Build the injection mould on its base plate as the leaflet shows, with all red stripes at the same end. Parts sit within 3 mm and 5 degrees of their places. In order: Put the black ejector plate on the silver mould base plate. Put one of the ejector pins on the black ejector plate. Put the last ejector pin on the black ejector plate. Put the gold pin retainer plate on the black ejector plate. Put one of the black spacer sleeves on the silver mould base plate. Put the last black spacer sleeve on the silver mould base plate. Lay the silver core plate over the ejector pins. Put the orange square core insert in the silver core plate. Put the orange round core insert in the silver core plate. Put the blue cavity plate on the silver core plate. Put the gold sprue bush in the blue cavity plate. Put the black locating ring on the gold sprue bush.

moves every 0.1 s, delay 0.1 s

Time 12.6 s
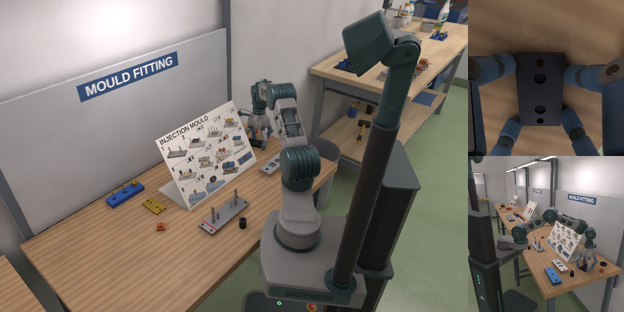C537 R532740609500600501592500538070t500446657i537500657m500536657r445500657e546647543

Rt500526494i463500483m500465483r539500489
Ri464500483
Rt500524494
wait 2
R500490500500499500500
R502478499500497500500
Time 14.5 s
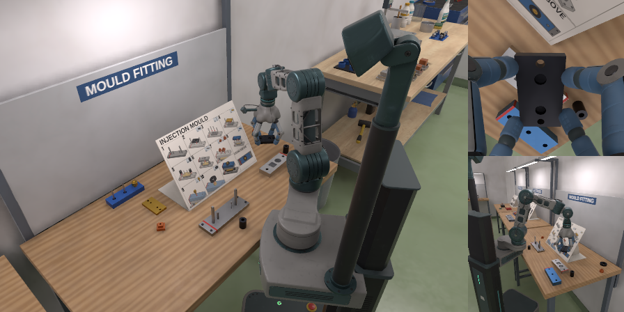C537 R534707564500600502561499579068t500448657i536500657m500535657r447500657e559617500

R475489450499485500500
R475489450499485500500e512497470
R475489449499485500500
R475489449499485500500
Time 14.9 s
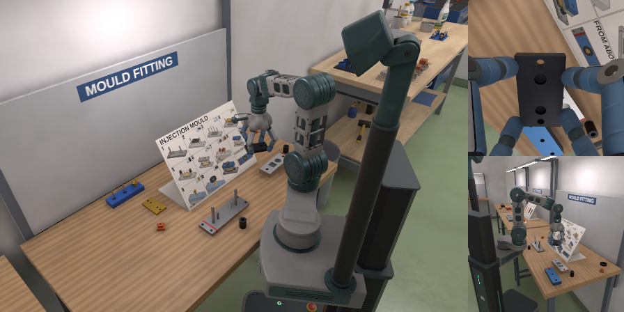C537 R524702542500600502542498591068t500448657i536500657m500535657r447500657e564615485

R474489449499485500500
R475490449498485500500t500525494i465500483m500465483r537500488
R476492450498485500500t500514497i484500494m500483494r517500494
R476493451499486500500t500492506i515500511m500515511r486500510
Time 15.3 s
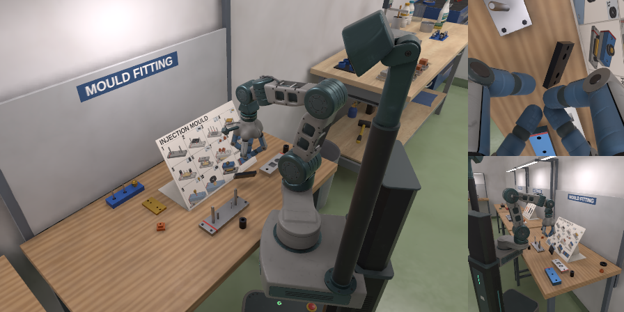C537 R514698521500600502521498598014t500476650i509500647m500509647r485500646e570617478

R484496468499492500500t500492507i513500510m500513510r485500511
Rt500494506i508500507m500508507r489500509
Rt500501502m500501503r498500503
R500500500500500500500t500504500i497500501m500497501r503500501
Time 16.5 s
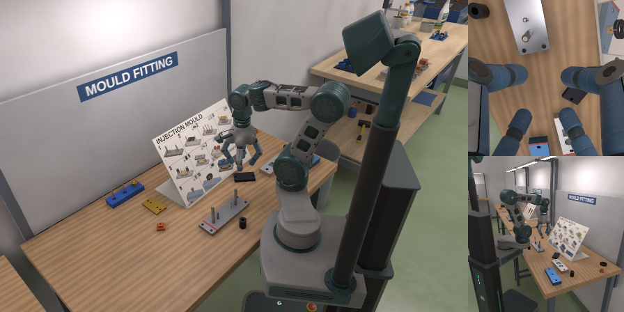C537 R510697513500600502514498599077t500451658i546500658m500547658r453500658e572619478

hold
Rr496500500
hold
Ri501500500
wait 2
R500490500500499500500
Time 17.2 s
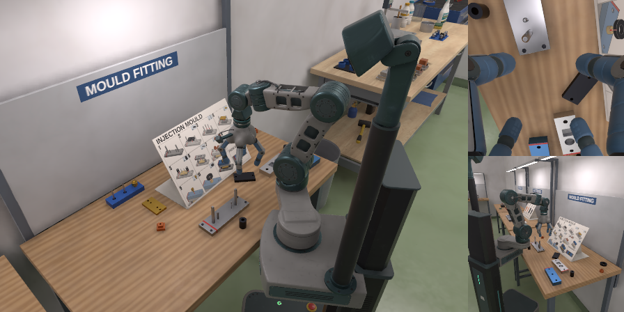C537 R510697513500600502514498599094t500443657i556500658m500556657r444500658e572619478

R502481503501496501500
R507482514504488505500
R513490526507481508500i499500500m500499500r501500500
R516503531510477509500t500506499i491500499m500491499r509500499
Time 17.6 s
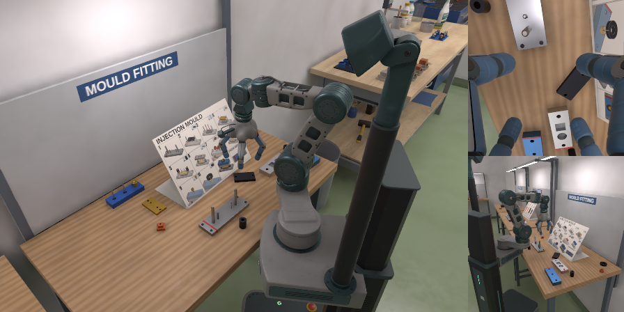C537 R511691517494600505502495600094t500443657i556500658m500556657r444500658e577620475

R515515531513476509500t500503500i498500500m500497500r503500500
R513522527516476508500t500508499i488500498m500488498r512500498
R512526524518476507500t500499500i502500500m500502500r498500500e521500490
R511530520520476505500e521495498
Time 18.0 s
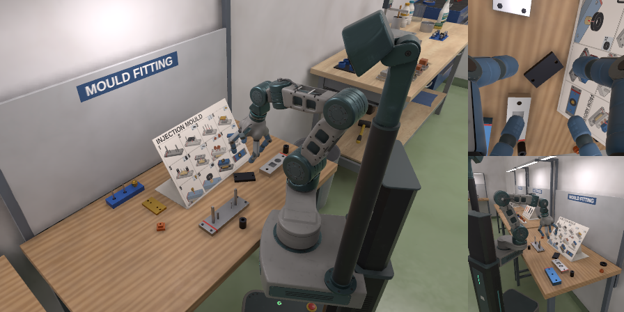C537 R517697530478595520468474591079t500450657i548500657m500548656r452500657e584620469

R510534517520476504500t500497501m500506501e515488505
R507539512519478501500e503486513
R505541507517480499500
R502535503512484498500
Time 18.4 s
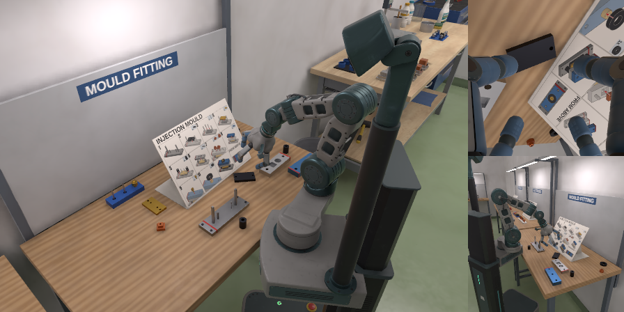C537 R520713537465587535442451565088t500447658i553500657m500553657r447500657e585615474

R501526500506490498500
R501514499503495499500
R500505499
hold
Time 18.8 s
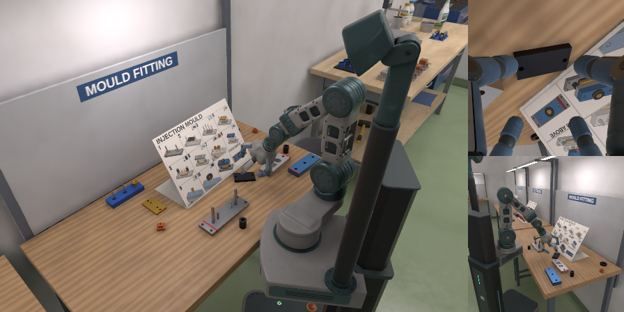C537 R521722538462584538433447552088t500447658i553500657m500554657r447500657e582615478

hold
R496504503496500496500
R493508507491500491500
R489513511486500487500
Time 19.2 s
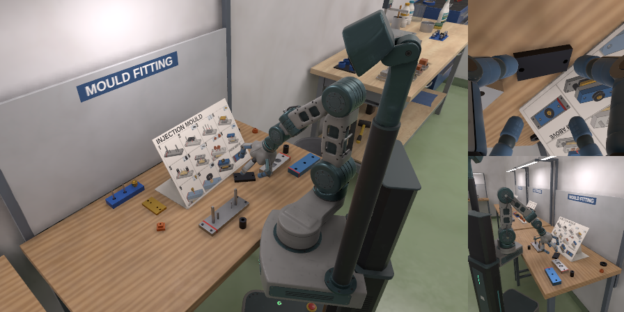C537 R520723539466587535431452554088t500447658i553500657m500554657r447500657e578615482

R487518512483500483500e461510538
R487522512481501480500
R489525510480501480500
R493524506486500486500
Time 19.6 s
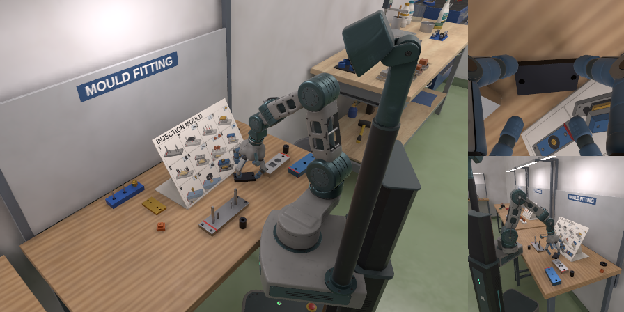C537 R516731543490599510423486562088t500447658i553500657m500554657r447500657e558621501

R498521502493500493500t500501500i499500500m500499500r501500500
R501513499t500505499i494500499m500493499r507500499
R500508500t500505500i496500500m500495500r505500500
Rt500505500i495500500m500495500r505500500
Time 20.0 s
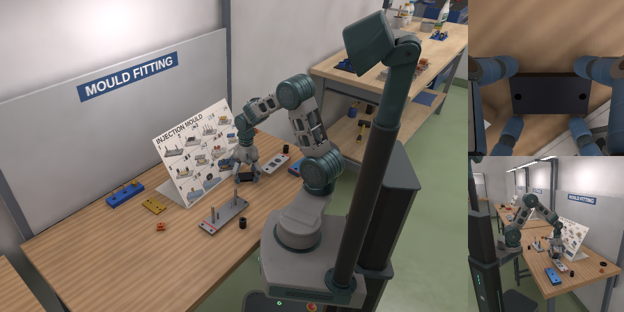C537 R515739544500600499422501563081t500450657i550500657m500550657r450500657e551625507

Rt500505501i496500501m500496501r504500501
Rt500505500i501500500m500496500r504500500
R500501500t500500499m500495500r499500500
Rt500506498i490500498m500491498r509500498
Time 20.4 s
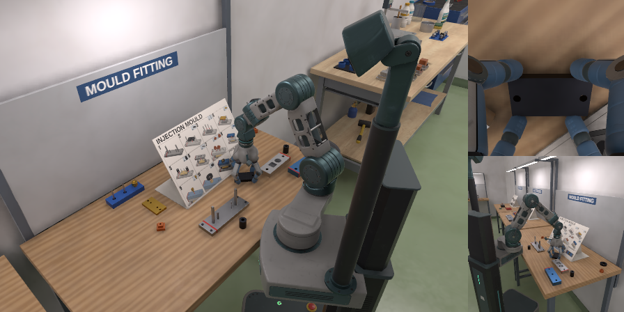C537 R515740544500600500422500563075t500453658i549500657m500547658r453500657e551625507

Rt500516496i475500494m500477494r524500494
Rt500525492i463500487m500466487r536500486
Rt500525492i463500486m500464486r537500485
hold
Rr536500486
Rt500523493
hold
R500499499
R500489498499498499500
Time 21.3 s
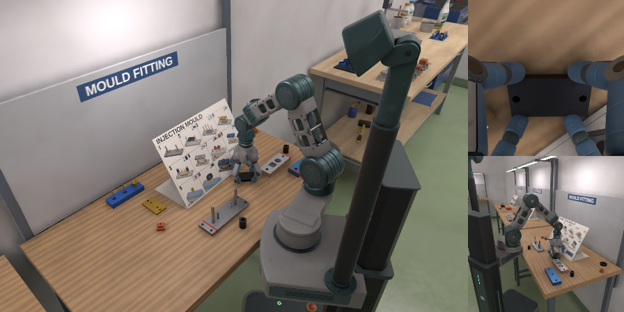C537 R515740544500600500422500563068t500456656i545500657m500543657r456500657e552625506

R498477496500495500500
R493467485500491500500
R487463472500487500500
R476469462500483500500
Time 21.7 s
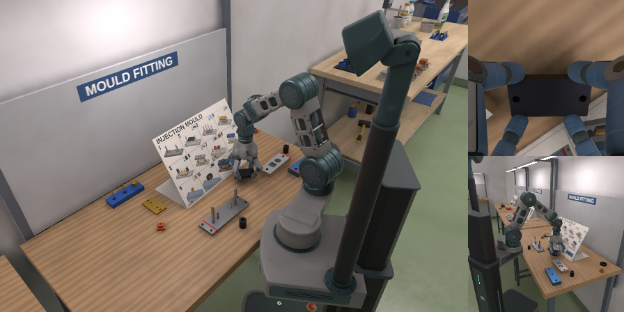C537 R513730539501600499417501555068t500456656i545500657m500543657r456500657e556620499

R467479457500480500500
R460487458500479500500
R455492460500477500500
R454495460499476500500m499465486
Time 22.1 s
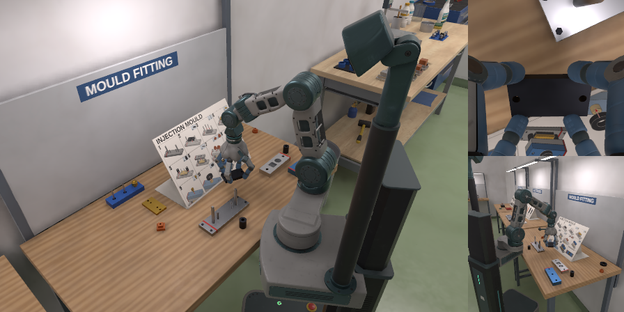C537 R498722521500600501404500528068t500456656i545500657m500543657r456500657e551618493

R455496459499475500500m499465486
R458497457500474500500m499465486e473505494
R462497454500474500500m499465486e474505491
R467497450500473500500m498465486e476503489
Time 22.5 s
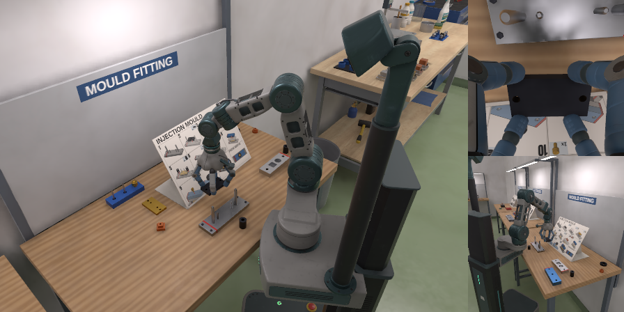C537 R479721503501600501401501490068t500456656i545500657m500543657r456500657e539620491

R472497448499473501500m498465486e478503488
R477497445499472501500m498465486
R483496443500472501500t500522493m498465486
R489497441500473500500m498465486
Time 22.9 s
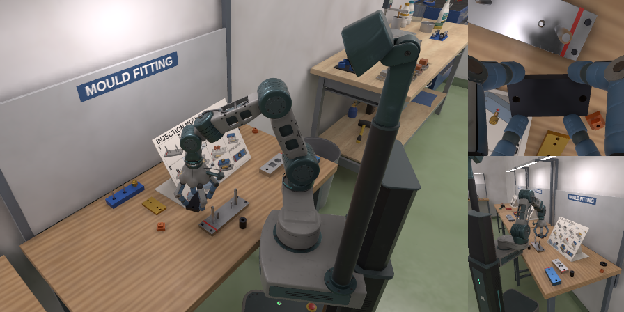C537 R468720480501600500413501450068t500456656i545500657m500543657r456500657e530620484

R494497440499473500500m498465486
R500497440499473500500m498465486
R505497441500474500500m498465486
R509497441500475500500m498465486
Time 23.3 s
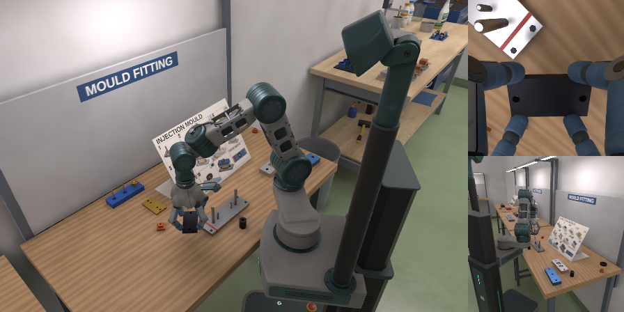C537 R466719454501600501440501420068t500456656i545500657m500543657r456500657e525620477

R512497441499475500500m498465486e495503481
R514499442499476500500m498465486
R513502442499478500500m498465486
R507508442500479500500m497465485
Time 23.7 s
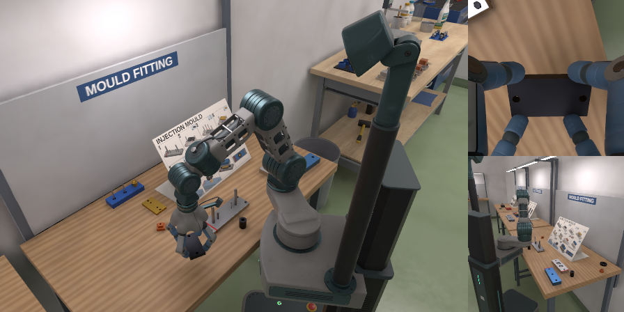C537 R472719428500600501473501404068t500456656i545500657m500543657r456500657e521622467

R501515445500481500500m497465485
R497527457499483500500m497465485
R495536470499486500500m497465486
R496534485499492500500m497465486e487517481
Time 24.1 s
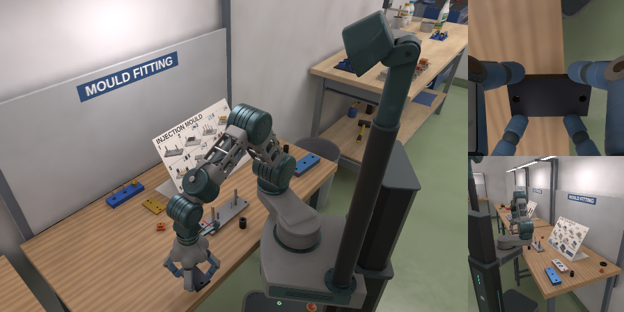C537 R472728407500600501501501400068t500456656i545500657m500543657r456500657e510628453

R498527496m497465485
R500514502499500501500m497465485
Rm497465485
R500499501m497465485
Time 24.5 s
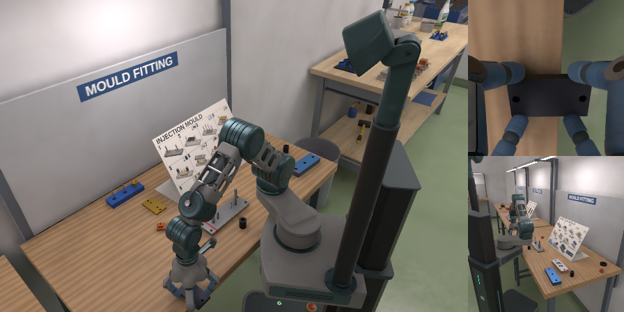C537 R471738404500600501506501400068t500456656i545500657m500543657r456500657e509631450

Rm497465485
Rm497465486
Rm497465486
R500500501m497465486
R500502500m497465485
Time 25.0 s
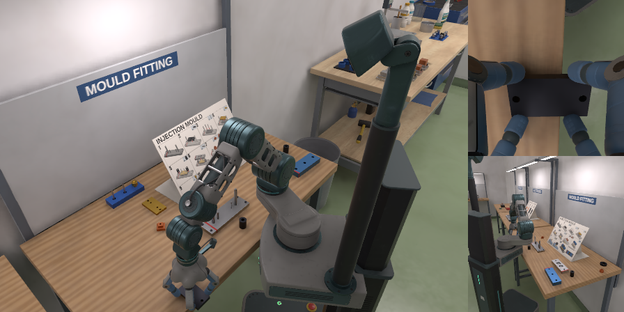C537 R471738404500600500506500400068t500456656i545500657m500543657r456500657e509631450

R500504500m496465485
R500504500m496465485
R500502500m496465485
Rm496465485
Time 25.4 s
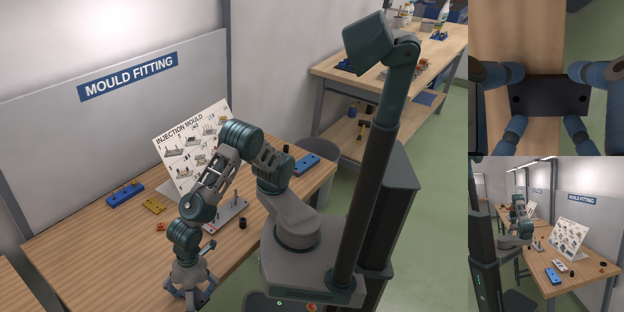C537 R471740404500600500506500400068t500456656i545500657m500543657r456500657e508632449

Rm496465485
Rm496465485
R500501500t500518495i471500490m497472489r529500489
Rt500507498i489500497m499489497r512500497
Rt500499500i501500500m500501500r499500500
Rt500497500i503500500m500503500r497500500
Rt500496500i504500500m500504500r496500500
Rt500494500i505500500m500507500r494500500
Rt500494501i505500501m500507501r494500501
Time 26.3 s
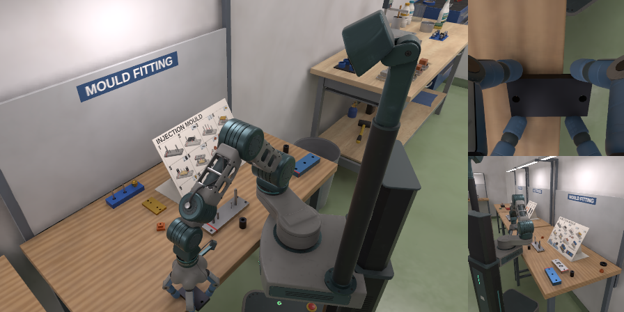C537 R471740404500600500506500400077t500451657i549500657m500547657r452500657e508632449

Rt500497501i503500501m500504501r494500501
Ri501500500m500501500r494500501
hold
Ri499500500
hold
R500499501t500497500i502500500m500502500r495500500
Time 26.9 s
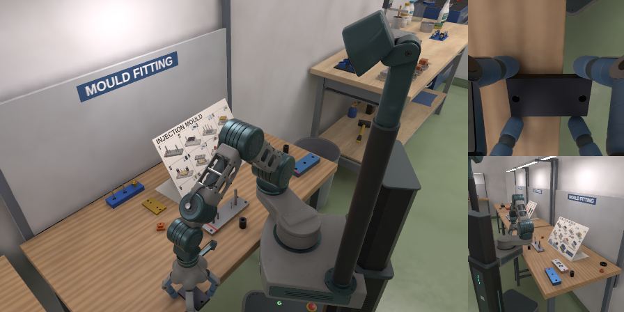C537 R471740404499600501506501400085t500448657i552500657m500552657r447500657e508632449

R500492501500502500500
R500481500500505500500m500502500r499500500
R501472499501514502500r502500500
R501467498502522503500
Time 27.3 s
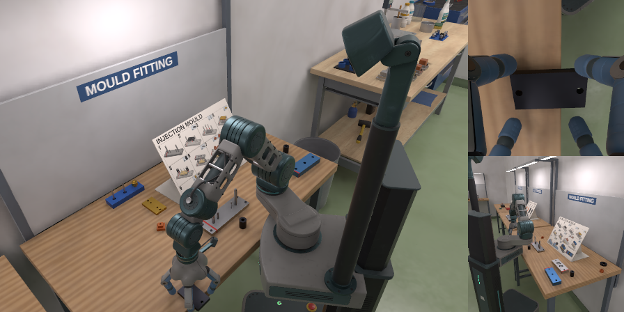C537 R471733404498600501495501400090t500445657i554500657m500554657r444500658e511629451

R503466497502527503500
R506468495501530504500
R511479490501529504500t500501500
R516492486501527502500e503496493
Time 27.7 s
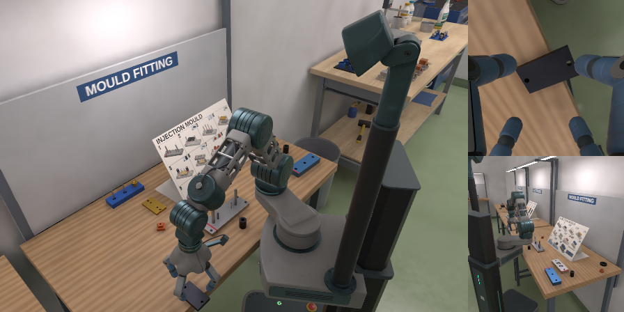C537 R474720402494600504454501411090t500445657i554500657m500554657r445500658e516625453

R514506488500522501500e498498491
R508515493500515501500e497501491
R504512497500508501500
hold
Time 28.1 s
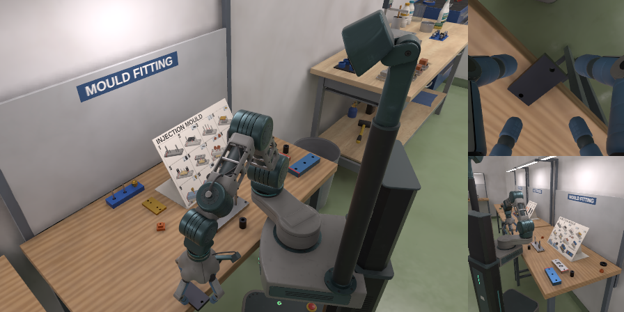C537 R478724399493600506434500425089t500446657i554500657m500554657r445500658e515625449

R500500500
hold
Ri501500500
Rt500495502i509500501m500505502r492500501
Rt500483503i532500500m500518503r468500500
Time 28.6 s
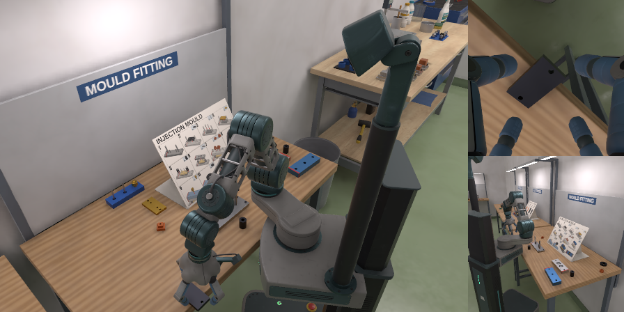C537 R478724398493600506434500425090t500445657i555500657m500554657r445500658e515625449

Rt500473502i548500494m500530502r456500496
Rt500473499i551500486m500531499r445500482
Rt500478497i536500484m500523497r466500486
Rr481500489
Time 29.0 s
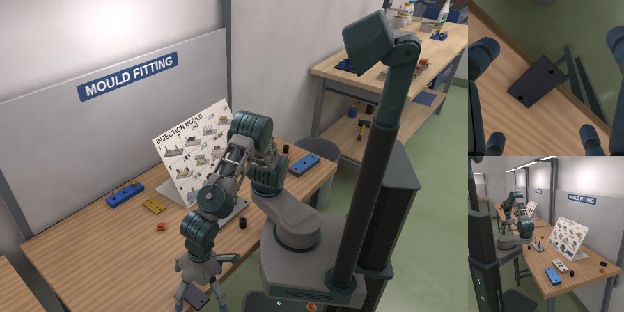C537 R478724398493600506434500425151t500415659i607500651m500585660r393500650e515625450

Ri511500491r489500491
Ri507500494r491500493
Rt500505500i505500495m500496500
Rt500512500m500488500
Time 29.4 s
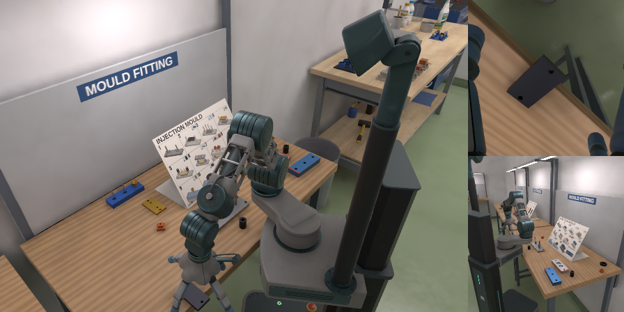C537 R478724398493600506434500425160t500407658i622500640m500593658r377500639e515625450

Rt500511500
Rt500511499m500490499
Rt500511500m500490500
Rt500511500m500489500
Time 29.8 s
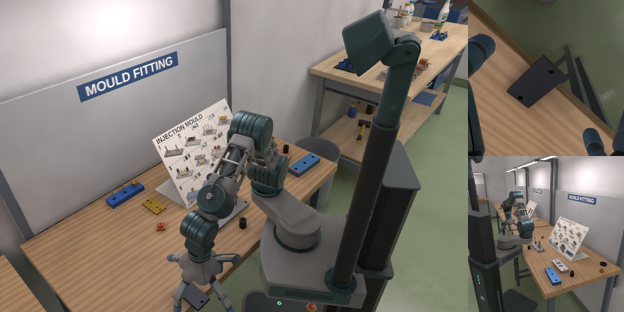C537 R478724398493600506434500425138t500422658i624500638m500579658r376500638e515625450

Rt500512500m500489500
Rt500511500m500489500
Rt500511500m500489500
Rt500512500m500489500
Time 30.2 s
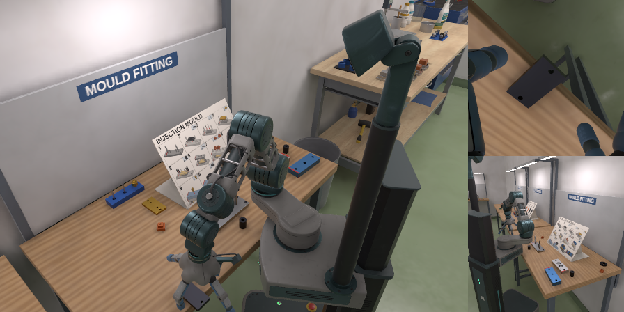C537 R478724398493600506434500425110t500437658i624500638m500566658r376500638e515625449

Rt500512500m500489500
Rt500512500m500489500
Rt500512500m500488500
Rt500505500m500488500
